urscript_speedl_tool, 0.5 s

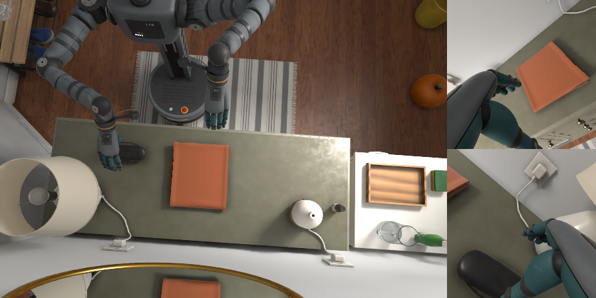R -369 1162 151, -1 99 -15, -3 -15 -99, 96, tips 15 -12 123, 21 106 124, 4 106 125, -13 107 122, -28 104 102. L -24 1013 281, 0 100 0, 7 0 100, 96, tips 15 12 123, 21 -106 124, 4 -106 125, -13 -107 122, -28 -104 102. Camera 1259, 2 99 14, 100 -2 0

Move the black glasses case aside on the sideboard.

speedl(in_tool([-0.008, -0.014, 0.007, 0.07, 0.01, 0.07]), a=5) # right
rq_move(0) # right
set_thumb([0.000, 0.000, 0.000]) # right
set_index([0.000, 0.000, 0.000]) # right
set_middle([0.000, 0.000, 0.000]) # right
set_ring([0.000, 0.000, 0.000]) # right
set_little([0.000, 0.000, 0.000]) # right
speedl(in_tool([0.000, 0.000, 0.000, 0.00, 0.00, 0.00]), a=5) # left
rq_move(0) # left
set_thumb([0.000, 0.000, 0.000]) # left
set_index([0.000, 0.000, 0.000]) # left
set_middle([0.000, 0.000, 0.000]) # left
set_ring([0.000, 0.000, 0.000]) # left
set_little([0.000, 0.000, 0.000]) # left
